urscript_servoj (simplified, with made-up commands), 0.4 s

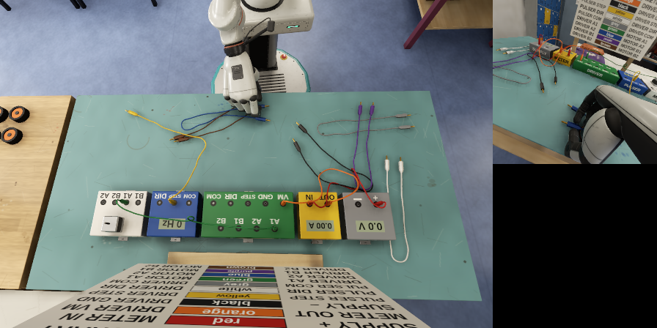R joints 23 8 141 -75 -26 85, 512 -54 5, 4 29 -96, 99 -13 0, 4, tips 24 48 155, 25 86 157, 9 62 105, -14 57 93, -30 55 85. Torso joints 495. Base. Camera 983 -98 774, -32 -2 -95, 7 100 -5
servoj([0.4023, 0.1393, 2.4623, -1.3106, -0.4606, 1.4835])
rq_move(247)
set_thumb([0.024, 0.048, 0.155])
set_index([0.025, 0.086, 0.157])
set_middle([0.009, 0.062, 0.105])
set_ring([-0.014, 0.057, 0.093])
set_little([-0.030, 0.055, 0.085])
set_torso([0.495])
set_base([0.000, 0.000, 0.0000])

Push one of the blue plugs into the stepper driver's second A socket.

servoj([0.3981, 0.1616, 2.4546, -1.2759, -0.4611, 1.4489])
set_index([0.025, 0.085, 0.157])
